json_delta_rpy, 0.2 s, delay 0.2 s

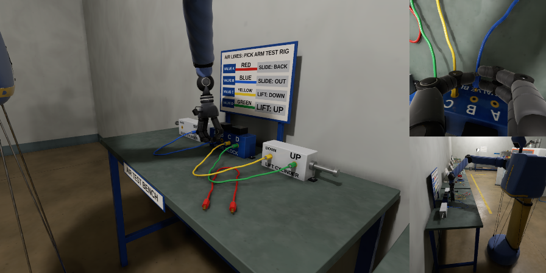R 831 -267 52, -1 -17 -99, -4 98 -17, 5, tips 0 -16 159, 15 9 161, -15 13 161. Base. Camera 201 -1026 336, 60 76 -25, 79 -62 0

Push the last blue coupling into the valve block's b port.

{"arm": {"grip": 0.00, "thumb": {"thumb_x": 0.0, "thumb_y": 1.0, "thumb_z": -0.5}, "index": {"index_x": 0.0, "index_y": -1.0, "index_z": 0.0}, "middle": {"middle_x": 0.0, "middle_y": -1.0, "middle_z": 0.0}}}
